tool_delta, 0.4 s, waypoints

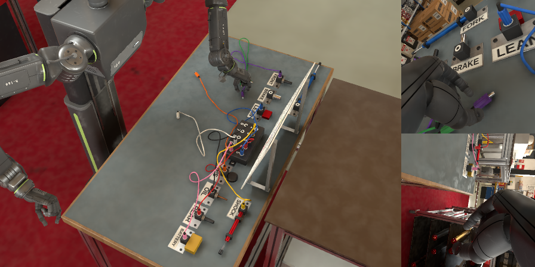R -505 1231 645, 14 71 -69, 98 0 19, 12, tips 13 22 105, 13 57 105, 6 36 62, -8 34 56, -18 33 50. L 138 1352 1318, 0 100 1, -100 0 -1, 11, tips 13 -23 105, 13 -56 105, 5 -37 62, -9 -34 55, -17 -33 50. Base. Camera 1381, -2 78 63, 100 3 0

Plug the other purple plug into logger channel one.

R500500500500500500501i500500500m500500500r500500499l500500500 L499501516500500500499t500500500i500500500m500500499r500500500l500500500 B500500500
